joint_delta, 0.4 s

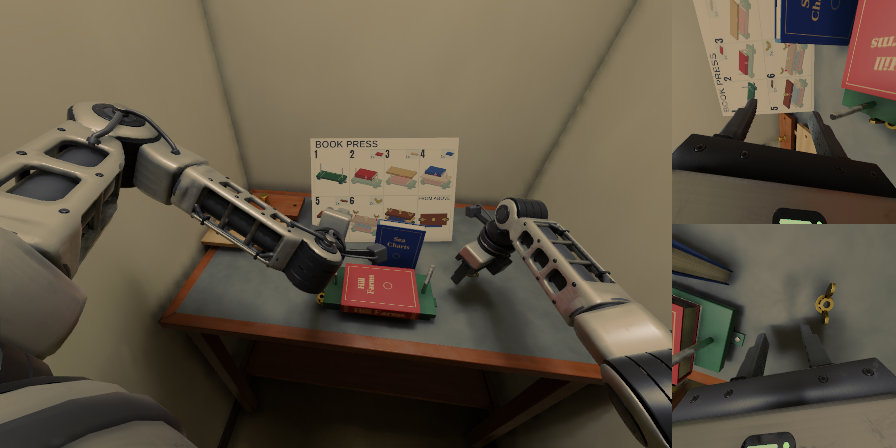R joints 60 -1 -40 38 39 -81 -29, 606 -63 59, 12 15 -98, 80 -60 0, 44. L joints 93 45 -123 128 11 -88 16, 486 215 185, 85 23 -47, -50 8 -87, 70. Torso joints 439. Base. Head 26 40. Camera 116 38 542, 69 34 -64, 44 -90 0

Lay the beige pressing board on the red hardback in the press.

L401563486453338469558500 B500500500
